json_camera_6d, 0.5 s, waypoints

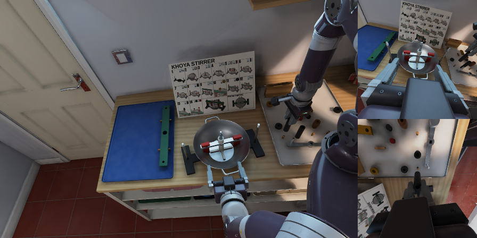R 466 1 867, 17 57 81, 19 79 -59, 21. L 159 173 727, 2 -51 86, 98 -14 -11, 94. Base. Camera 937, -18 -57 -80
{"right": {"position": [0.466, 0.001, 0.867], "rotation": [0.968, -0.250, -0.029, 0.185, 0.786, -0.590], "gripper": 0.021}, "left": {"position": [0.159, 0.173, 0.727], "rotation": [-0.178, -0.849, -0.498, 0.984, -0.141, -0.111], "gripper": 0.094}, "base": [0.000, 0.000, 0.000]}

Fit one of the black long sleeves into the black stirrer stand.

{"right": {"position": [0.430, -0.030, 0.843], "rotation": [0.968, -0.250, -0.030, 0.184, 0.783, -0.595], "gripper": 0.000}, "left": {"position": [0.159, 0.173, 0.727], "rotation": [-0.177, -0.849, -0.497, 0.984, -0.141, -0.110], "gripper": 0.094}, "base": [0.000, 0.000, 0.000]}
